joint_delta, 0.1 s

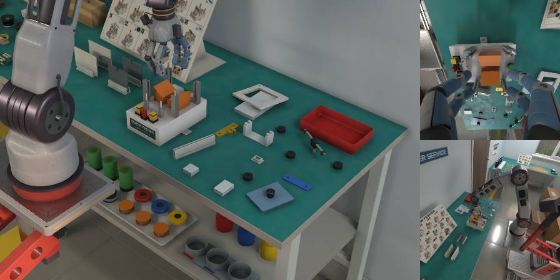R joints -8 20 117 -9 44 15, 767 40 171, 0 -10 -99, 100 -2 0, 64, tips 18 -40 147, 18 40 147, -18 40 147, -18 -40 147. Torso joints 355. Base. Camera -389 -1053 1100, 62 51 -59, 64 -76 2

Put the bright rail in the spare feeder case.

R504495498501506492494t500504499i500495500m500495499r500505499 B500500500
